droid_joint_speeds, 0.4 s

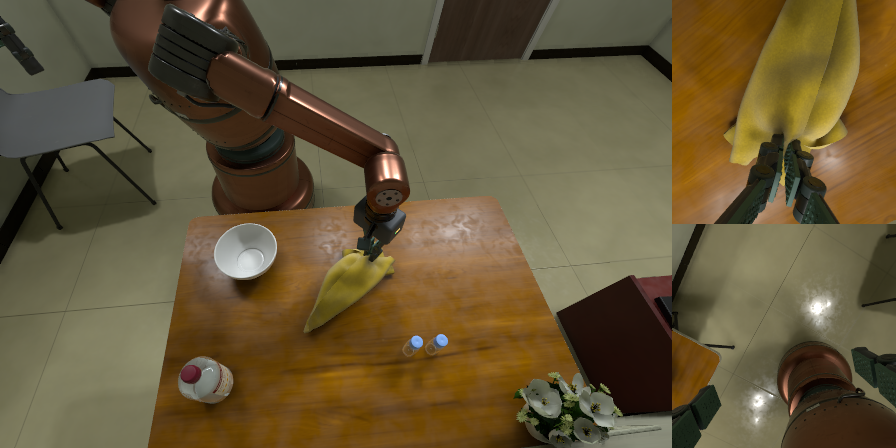R joints 153 39 -91 74 -45 100 -112, 504 81 391, 0 0 -100, 0 -100 0, 138. L joints 141 70 106 102 60 57 47, 239 785 44, 0 1 -100, -4 -100 -1, 4. Torso joints 121. Camera 586 941 739, -43 -33 -84, -63 77 1

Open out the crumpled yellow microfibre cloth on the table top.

[0.00, 0.00, 0.00, 0.00, 0.00, 0.00, 0.00, 0.00, 0.01, -0.01, -0.09, -0.08, -0.05, 0.11, -0.05, 1.00, 0.000]
